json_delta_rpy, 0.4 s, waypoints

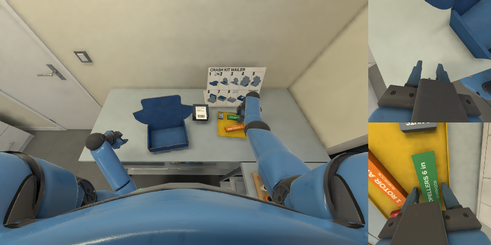R 636 -424 21, 0 0 -100, 99 -11 0, 58. L 407 370 130, 46 0 -89, -57 -77 -30, 38. Base. Head 0 58. Camera 99 0 808, 53 0 -85, 0 -100 0

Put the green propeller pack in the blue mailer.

{"right": {"position": {"x": 0.0, "y": 0.0, "z": 0.1}, "grip": 0.40}, "left": {"position": {"x": -0.3, "y": -0.2, "z": 0.2}, "rotation": {"roll": -0.4, "pitch": 0.0, "yaw": 0.0}}, "base": {"forward": -0.7, "left": 0.2, "turn_left": 0.0}, "head": {"pan": 0.6, "tilt": -0.1}}
